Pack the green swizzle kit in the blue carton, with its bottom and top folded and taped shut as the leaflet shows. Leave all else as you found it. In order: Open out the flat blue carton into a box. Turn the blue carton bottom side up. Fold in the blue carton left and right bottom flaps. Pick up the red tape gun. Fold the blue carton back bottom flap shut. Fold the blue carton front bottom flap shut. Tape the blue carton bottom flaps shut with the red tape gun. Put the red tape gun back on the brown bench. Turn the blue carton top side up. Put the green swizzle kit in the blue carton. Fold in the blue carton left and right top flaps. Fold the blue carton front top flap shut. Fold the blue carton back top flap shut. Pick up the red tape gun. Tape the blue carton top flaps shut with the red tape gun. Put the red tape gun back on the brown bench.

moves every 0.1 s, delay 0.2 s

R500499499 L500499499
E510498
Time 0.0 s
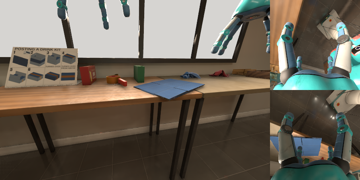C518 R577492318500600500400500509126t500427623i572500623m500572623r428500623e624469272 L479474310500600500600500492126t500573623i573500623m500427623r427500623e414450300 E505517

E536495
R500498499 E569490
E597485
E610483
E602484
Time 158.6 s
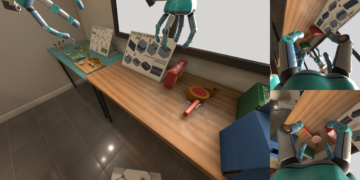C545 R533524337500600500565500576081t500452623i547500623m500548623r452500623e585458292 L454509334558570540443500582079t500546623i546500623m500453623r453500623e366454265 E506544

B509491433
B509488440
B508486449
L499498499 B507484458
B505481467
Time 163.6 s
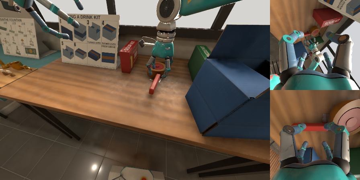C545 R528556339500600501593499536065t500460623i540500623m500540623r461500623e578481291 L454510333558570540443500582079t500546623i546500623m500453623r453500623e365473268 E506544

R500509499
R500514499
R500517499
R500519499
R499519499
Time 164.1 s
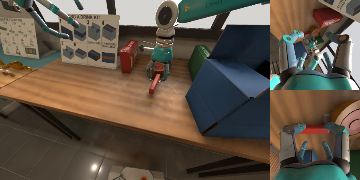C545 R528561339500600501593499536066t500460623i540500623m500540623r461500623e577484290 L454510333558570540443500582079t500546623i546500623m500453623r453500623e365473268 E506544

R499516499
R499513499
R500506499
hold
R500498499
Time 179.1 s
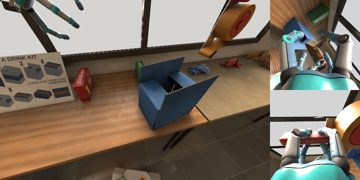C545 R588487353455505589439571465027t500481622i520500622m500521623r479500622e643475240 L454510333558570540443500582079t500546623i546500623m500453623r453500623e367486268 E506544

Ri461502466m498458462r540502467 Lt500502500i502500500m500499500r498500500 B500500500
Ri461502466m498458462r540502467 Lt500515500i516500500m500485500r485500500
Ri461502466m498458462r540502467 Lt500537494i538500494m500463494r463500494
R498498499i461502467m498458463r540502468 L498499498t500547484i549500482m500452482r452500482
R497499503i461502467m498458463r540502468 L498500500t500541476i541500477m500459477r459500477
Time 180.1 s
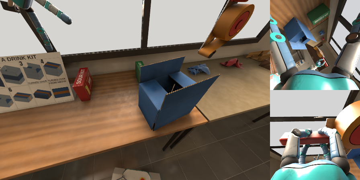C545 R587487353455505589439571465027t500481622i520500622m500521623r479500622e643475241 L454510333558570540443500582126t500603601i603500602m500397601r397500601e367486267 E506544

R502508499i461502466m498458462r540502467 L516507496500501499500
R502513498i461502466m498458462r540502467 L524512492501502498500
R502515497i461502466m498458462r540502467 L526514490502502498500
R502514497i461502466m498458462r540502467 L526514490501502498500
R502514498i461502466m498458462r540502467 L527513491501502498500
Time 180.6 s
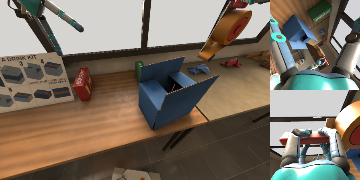C545 R589492352455505589439571465027t500481623i520500622m500521623r479500622e643479240 L461514331560569540445500583126t500604600i602500602m500398602r398500602e369489270 E506544

R502515498500500499500i461502467m498458462r540502468 L527514492501502498500
R502515498i461502467m498458462r540502468 L527514491501502498500
R502515498i461502467m498458462r540502468 L526513491501502498500
R501516498i461502467m498458462r540502468 L525513491501502498500
R502516498500500500500i461502467m498458462r540502468 L525513492501502499500
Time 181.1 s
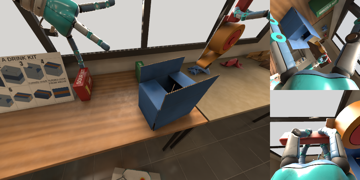C545 R590500352455506589439571465027t500481623i520500622m500521623r479500622e642489238 L474522328564566539448501585126t500604600i602500602m500398602r398500602e377500274 E506544

R502516498i461502467m498458462r540502468 L526514492501502499500
R501516498i461502467m498458462r540502468 L527514491501502498500e519516504
R501515497i461502467m498458462r540502468 L527514491501502498500
R500515497500500499500i461502467m498458462r540502468 L526514491502502498500
R500515498i461502467m498458462r540502468 L526513490502502498500
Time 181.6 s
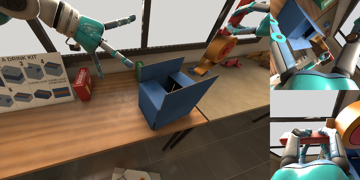C545 R591511352455506589439571464027t500481623i520500622m500521623r479500622e638502236 L489530324567564537451501587126t500604600i602500602m500398602r398500602e387510276 E506544

R500515498i461502467m498458462r540502468 L526513490501502498500
R501515498i461502467m498458462r540502468 L526513492501502498500
R502514498i461502467m498458462r540502468 L525513492501502498500e519512500
R502514498i461502467m498458462r540502468 L525513492501502498500
R502515498i461502467m498458462r540502468 L524513492501502498500
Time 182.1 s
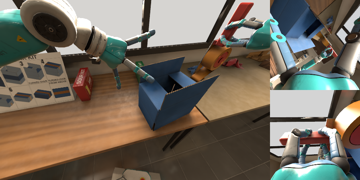C545 R591521351455507589440571464027t500481623i520500622m500521623r479500622e632512233 L505539319571560536455500589126t500604600i602500602m500398602r398500602e399519276 E506544

R501515498i461502467m498458462r540502468 L525513491501502498500
R501511498500500499500i461502467m498458462r540502468 L521511492501502499500
R500505498i461502467m498458462r540502468 L511505495
R500499499i461502467m498458462r540502468 L503500498
R499497499500500500500i461502467m498458462r540502468
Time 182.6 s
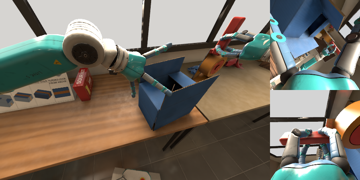C545 R592530351455507589440572464027t500481623i520500622m500521623r479500622e626520232 L517546316574558534458500591126t500604600i602500602m500398602r398500602e409526275 E506544

Ri461502467m498458462r540502468
Ri461502467m498458462r540502468 L501498499500500501500
Ri461502467m498458462r540502468 L504500501498500505500
Ri461502467m498458462r540502468 L507501502496500508500
Ri461502467m498458462r540502468 L509502503496500509500
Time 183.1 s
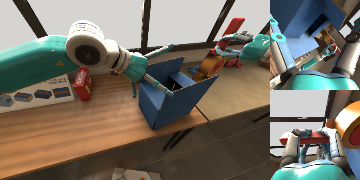C545 R592530351455507589440571464027t500481623i520500622m500521623r479500622e626521232 L518546316574558534458500591126t500604600i602500602m500398602r398500602e410526275 E506544

Rt499526484i461502466m498458461r540502467 L509502502496500509500e517489516
Ri461502467m498458462r540502468 L508503502496500508500
Ri461502467m498458462r540502468 L508504502497500507500
Ri461502467m498458462r540502468 L507506503
Ri461502467m498458462r540502468 L506505502499500502500
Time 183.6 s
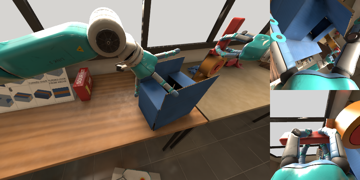C545 R592530351455507589440571464027t500481623i520500622m500521623r479500622e626520232 L522549318563572529458500591126t500604600i602500602m500398602r398500602e419521282 E506544

Ri461502467m498458462r540502468 L503502501
Ri461502467m498458462r540502468
Ri461502467m498458462r540502468
Ri461502467m498458462r540502468
Ri461502467m498458462r540502468 L499498498t500496504i497500503m500503503r503500503
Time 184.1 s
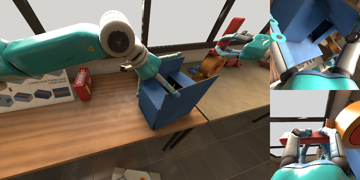C545 R592530351455507589440571464027t500481623i520500622m500521623r479500622e626520232 L524552319561574528458500591126t500604600i602500602m500398602r398500602e423521284 E506544

Ri461502467m498458462r540502468 L498497498t500489509i491500507m500509507r509500507
Ri461502467m498458462r540502468 L497496497i492500506
Ri461502467m498458462r540502468 L497497497m500500499
Ri461502467m498458461r540502468 L497498497t500510490m500489489r500500499
Ri461502467m498458461r540502468 L496498498t500513487i502500497r498500497
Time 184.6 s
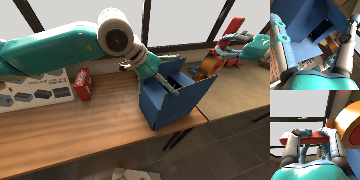C545 R592530351455507589440571464027t500481623i520500622m500521623r479500622e626521232 L524550319561574528458500591126t500592612i592500612m500407611r408500612e422521284 E506544

Ri461502467m498458461r540502468 L496497498t500503497i508500493m500497497r492500493
Ri461502467m498458461r540502468 Lt500496504i506500495m500504504r494500495
Ri461502467m498458461r540502468 Lt500499501i512500488m500499499r488500488
Ri461502467m498458461r540502468 Lt500492506i500500499m500505504r500500499
Rt499526485i461502467m498458461r540502468 Lt500490507i495500503m500507504r505500503
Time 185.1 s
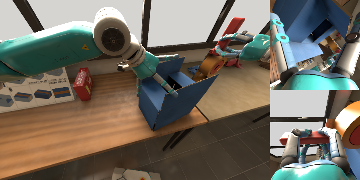C545 R592530351455507589440571464027t500481623i520500622m500521623r479500622e626521232 L522550318561574528458500591126t500599606i595500609m500402607r405500609e421521284 E506544

Rt499526485i461502467m498458461r540502468 Lt500490507i495500503m500510506r505500503
Rt499526485i461502467m498458461r540502468 Lt500503497i499500499m500511507r501500499
Ri461502467m498458461r540502468 Lt500508494m500497498r497500497
Rt499526484i461502467m498458461r540502468 L500498499t500501500i503500496m500503503r497500496
Rt499526484i461502467m498458461r540502468 Lt500486510i503500496m500502502r497500496
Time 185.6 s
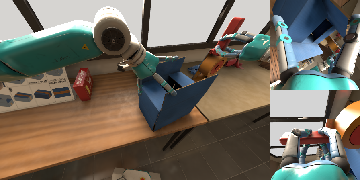C545 R592530351455507589440571464027t500481623i520500622m500521623r479500622e626520232 L522550318561574528458500591126t500594609i590500614m500411612r410500614e421521284 E506544

Ri461502467m498458461r540502468 Lt500485511i503500496m500506505r497500496
Ri461502467m498458461r540502468 Lt500486510i503500496m500508505r497500496
Rt499526485i461502467m498458461r540502468 Lt500489507i503500496m500509506r497500496
Rt499526485i461502467m498458461r540502468 Lt500492505i503500496m501509505r496500496
Rt499526485i461502467m498458461r540502468 Lt500495503i504500496m501507504r496500496
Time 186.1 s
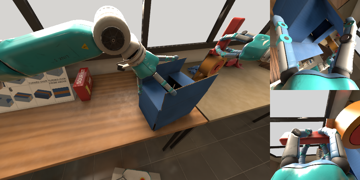C545 R592530351455507589440571464027t500481623i520500622m500521623r479500622e626520232 L522550318561574528458500591126t500584617i590500614m500412614r410500614e421521284 E506544

Ri461502467m498458461r540502468 Li504500496m501506504
Ri461502467m498458461r540502468 Lm501505503
Ri461502467m498458461r540502468 Lm501505503
Ri461502467m498458461r540502468
Ri461502467m498458461r540502468
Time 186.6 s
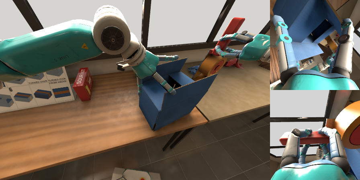C545 R592530351455507589440571464027t500481623i520500622m500521623r479500622e626520232 L522550318561574528458500591126t500582618i590500614m500414616r410500614e421521284 E506544

Ri461502467m498458461r540502468
Rt499526485i461502467m498458461r540502468 Li501500499r499500499
Rt499526485i461502467m498458461r540502468
Rt499526485i461502467m498458461r540502468
Rt499526485i461502467m498458461r540502468 L501499499
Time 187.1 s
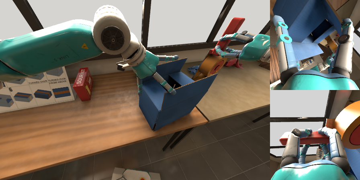C545 R592530351455507589440571464027t500481623i520500622m500521623r479500622e626520232 L522550318561574528458500591126t500582618i590500614m500414616r410500614e421520284 E506544

Rt499526485i461502467m498458461r540502468
Rt499526485i461502467m498458461r540502468 L501498499
Rt499526485i461502467m498458461r540502468 L500498498
Rt499526485i461502467m498458461r540502468 L500498498
Rt499526485i461502467m498458461r540502468
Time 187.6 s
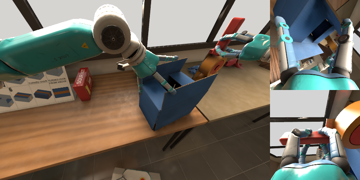C545 R592530351455507589440571464027t500481623i520500622m500521623r479500622e626520232 L522549318561574528458500591126t500582619i588500615m500414616r412500615e421520284 E506544

Rt499526485i461502467m498458461r540502468
Rt499526485i461502467m498458461r540502468
Rt499526485i461502467m498458461r540502468
Rt499526485i461502467m498458461r540502468
Rt499526485i461502467m498458461r540502468 Lt500500499i501500500m500508506r499500500
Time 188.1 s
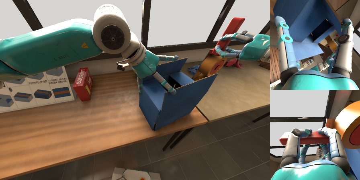C545 R592530351455507589440571464027t500481623i520500622m500521623r479500622e626520232 L522549318561574528458500591126t500582619i588500615m500415616r412500615e421520284 E506544

Rt499526485i461502467m498458461r540502468 Lt500495503m500513507
Rt499526485i461502467m498458461r540502468
Rt499526485i461502467m498458461r540502468 Lm500510505
Rt499526485i461502467m498458461r540502468 Lt500494503m500507503
Rt499526485i461502467m498458461r540502468 Lt500495502
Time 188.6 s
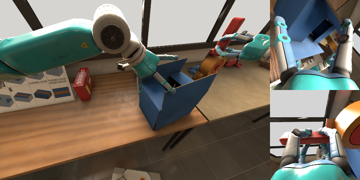C545 R592530351455507589440571464027t500481623i520500622m500521623r479500623e626520232 L522549318561574528458501591126t500582619i588500615m500419619r412500615e421520284 E506544

Rt499526485i461502467m498458461r540502468
Ri461502467m498458460r540502468
Ri461502467m498458460r540502468
Ri461502467m498458460r540502468
Ri461502467m498458460r540502468
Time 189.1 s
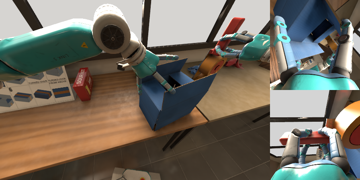C545 R592530351455507589440571464027t500481623i520500622m500521623r479500622e626520232 L522549318561574528458500591126t500581619i588500615m500419619r412500615e421520284 E506544

Ri461502467m498458460r540502468
Ri461502467m498458460r540502468
Ri461502467m498458460r540502468 Lt500499500i505500495m500502501r495500495
Ri461502467m498458460r540502468 Li499500499r501500499
Ri461502467m498458460r540502468 Lt500499500i497500500r503500500
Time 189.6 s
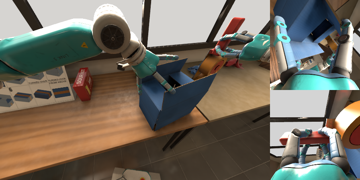C545 R592530351455507589440571464027t500481623i520500622m500521623r479500622e626520232 L522549318561574528458500591126t500581619i588500615m500419619r412500615e421520284 E506544

Ri461502467m498458460r540502468 Lt500499500i493500504r507500504
Rt499526485i461502467m498458460r540502468 Lt500499500i490500506r510500506
Rt499526485i461502467m498458460r540502468 L500499499t500499500i488500507m500503501r512500507
Rt499526485i461502467m498458460r540502468 Lt500499500i488500506r512500506
Rt499526485i461502467m498458460r540502468 L499500499t500501500i489500504m500503501r511500504
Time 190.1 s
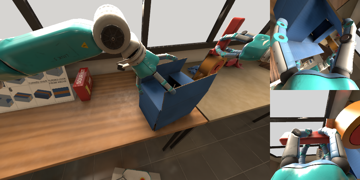C545 R592530351455507589440571464027t500481623i520500622m500521623r479500622e626520232 L522549318561574527458501591126t500583617i582500618m500418618r418500618e421520284 E506544

Rt499526485i461502467m498458460r540502468 Li491500502m500501500r509500502
Rt499526485i461502467m498458460r540502468 Li492500501r508500501
Rt499526485i461502467m498458460r540502468 Li494500501m500500501r506500501
Rt499526485i461502467m498458460r540502468 Li494500500m500500501r506500500
Rt499526485i461502467m498458460r540502468 Lt500486507i486500503m500514507r515500503
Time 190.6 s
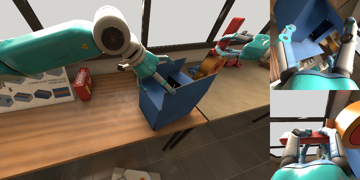C545 R592530351455507589440571464027t500481623i520500622m500521623r479500622e626520232 L522550318561574528458500591126t500586616i566500623m500416616r434500623e421521284 E506544

Rt499526485i461502467m498458460r540502468 Lt500472510i464500500m500537511r536500500
Rt499526485i461502467m498458460r540502468 Lt500460510i447500492m500557509r552500492
Rt499526485i461502467m498458460r540502468 Lt500464506i454500488m500554504r546500488
Rt499526485i461502467m498458460r540503468 Lt500470502i469500484m500554493r531500484
Rt499526485i461502467m498458460r540503468 L501498499t500473497i492500494m500533494r508500494
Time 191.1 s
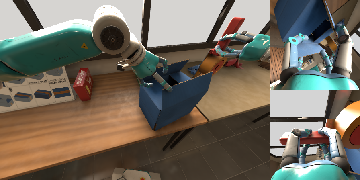C545 R592530351455507589440571464027t500481623i520500622m500521623r479500622e626521232 L522550318561574528458500591121t500568623i533500624m500434624r467500624e421521284 E506544

Rt499526485i461502467m498458460r540503468 Lt500476494i505500502m500514494r495500502
Rt499526485i461502467m498458460r540503468 Lt500498497i530500511m500481500r470500511
Rt499526485i461502467m498458460r540503468 Lt500517500i546500510m500471503r456500510
Rt499526485i461502467m498458460r540503468 Lt500526501i546500506m500468502r455500506
Rt499526485i461502467m498458460r540503468 Lt500520500m500478500r468500501
